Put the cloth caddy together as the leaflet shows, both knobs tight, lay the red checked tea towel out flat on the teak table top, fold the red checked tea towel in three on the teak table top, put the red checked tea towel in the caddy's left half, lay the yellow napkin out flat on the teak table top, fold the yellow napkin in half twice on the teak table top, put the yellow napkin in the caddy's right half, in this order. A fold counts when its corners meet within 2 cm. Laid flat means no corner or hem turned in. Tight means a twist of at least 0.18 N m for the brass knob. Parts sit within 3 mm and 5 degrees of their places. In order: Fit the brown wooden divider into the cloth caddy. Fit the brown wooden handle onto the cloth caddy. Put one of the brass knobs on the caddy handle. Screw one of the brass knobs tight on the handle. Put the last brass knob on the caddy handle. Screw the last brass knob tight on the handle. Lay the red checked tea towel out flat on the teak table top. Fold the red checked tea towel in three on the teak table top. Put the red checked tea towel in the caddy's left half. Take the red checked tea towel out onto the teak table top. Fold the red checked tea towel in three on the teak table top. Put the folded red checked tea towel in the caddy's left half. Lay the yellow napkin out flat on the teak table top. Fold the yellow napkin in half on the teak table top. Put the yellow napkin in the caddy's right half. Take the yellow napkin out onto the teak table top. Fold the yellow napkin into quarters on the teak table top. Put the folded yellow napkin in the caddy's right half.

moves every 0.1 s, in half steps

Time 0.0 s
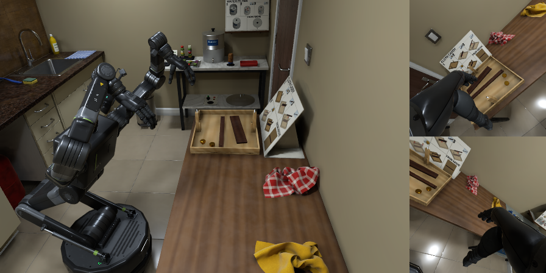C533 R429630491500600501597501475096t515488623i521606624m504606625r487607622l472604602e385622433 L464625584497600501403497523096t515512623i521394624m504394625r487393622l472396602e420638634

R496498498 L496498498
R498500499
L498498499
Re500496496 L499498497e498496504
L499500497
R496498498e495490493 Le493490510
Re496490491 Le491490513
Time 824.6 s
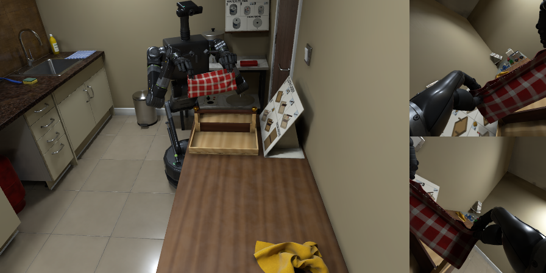C533 R473629608528575440530434432000t514545625i525556627m506559624r490543556l478542551e414677646 L527629626515576437482565574002t515457624i523443625m507439625r490457556l478458551e550678692

hold
hold
hold
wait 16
R503500504500502500500 L505498498500502500500
R508502506498506499500 L512500495498506499500
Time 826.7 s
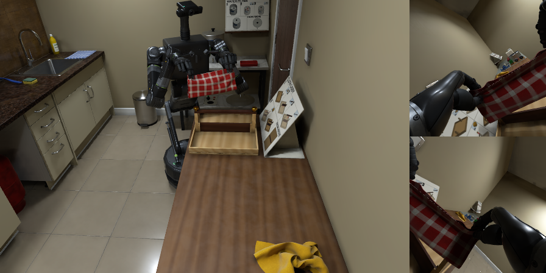C533 R473629608528575440530434431000t514545625i525556627m506559624r490543556l478542551e414677646 L527628626515576437482565574002t515457624i523443625m507439625r490457556l478458551e550678692

R519506507498510499500e512498499 L522504489497508501500
R525510508498512499500e508494497 L526508484497512501500
R527512509496514500500e505490494 L533510481497514501500
R526516511496516500500 L533512479496514500500
R525518508496518500500 L532514478496514500500
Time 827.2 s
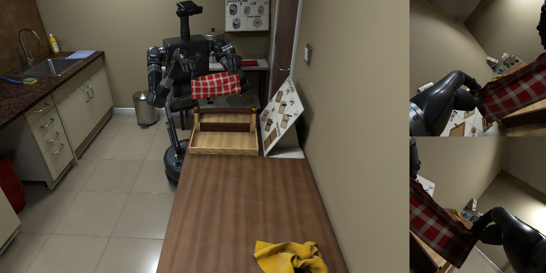C533 R478632609521573435522432430000t514545625i525556627m506559624r490543556l478542551e417676646 L534631621508575434489566574002t515457624i523443625m507439625r490457556l478458551e555681699

R525518508496516498500 L529514479496516500500
R524520506496516498500 L527516478496516500500
R522522505496516498500e520504506 L525518477496516500500
R521524502497514501500 L525518479498514499500
R521524499497512501500 L525520479498512499500
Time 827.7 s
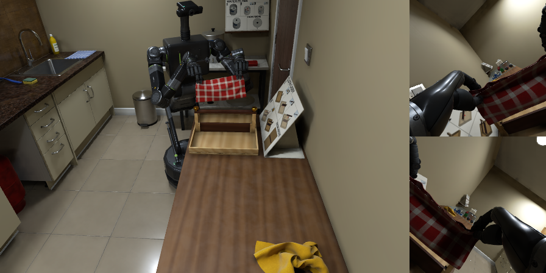C533 R484638610513571431512430430000t514545625i525556627m506559624r490543556l478542551e422677648 L540636615499573432499568573002t515457624i523443625m507439625r490457556l478458551e560684706

R522526498498510499500 L522522480497512501500
R519528499498510499500 L521526477496510500500
R518530500498510499500 L520528479496510500500
R518532500497510501500 L519530481497510501500
R516534499497510501500 L519530481497510501500
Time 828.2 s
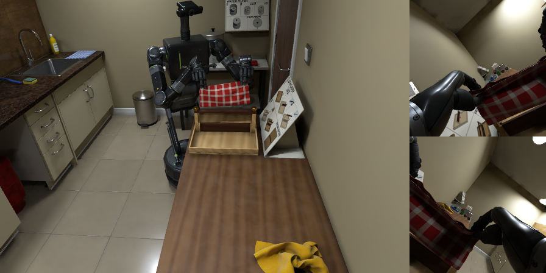C533 R490645609506570429506428430000t514545625i525556627m506559624r490543556l478542551e426680651 L546643610493571430506570571002t515457624i523443625m507439625r490457556l478458551e563685712

R513532498498508499500 L515532481498510499500
R508532497498508499500 L510532480498510499500
R505534498498506499500 L507532483498508499500
R503534499498504499500e491512509 L504532484497506501500
R499534497498502499500 L500534487497504501500
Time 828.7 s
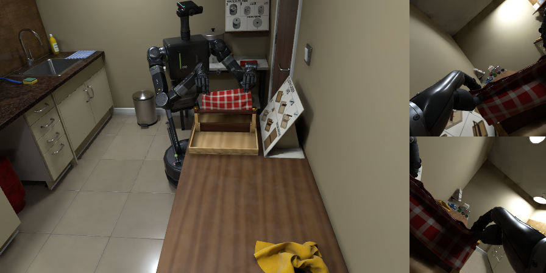C533 R492654609502569427501427431000t514545625i525556627m506559624r490543556l478542551e426684654 L549651605488570430511571569002t515457624i523443625m507439625r490457556l478458551e564686715

R498534495497502501500 L499536488
R498534495 L498536490498502499500
R498532495 L498538490
R497532494 L497538492
R497530494498502499500 L495536493
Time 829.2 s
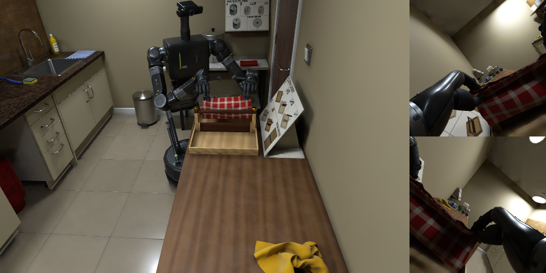C533 R492663607501568426501426432000t514545625i525556627m506559624r490543556l478542551e423687656 L549661602487570429512572569002t515457624i523443625m507439625r490457556l478458551e563688718

R497530494 L497532494497502501500
R496522495 L498524495
R497514496e492500498 L499516497
R498508499 L496508498
hold
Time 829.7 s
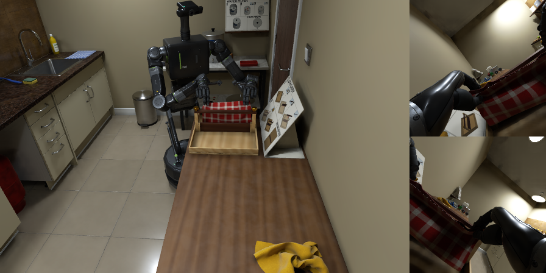C533 R492668606501567426500426433000t514545625i525556627m506560624r490543556l478542551e421688657 L549667600486569429512573568002t515457624i523443625m507439625r490457556l478458551e562690720

L497498501
hold
hold
hold
R496496500
L497496501
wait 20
R495500497 L496500498
R493502492 L497502494
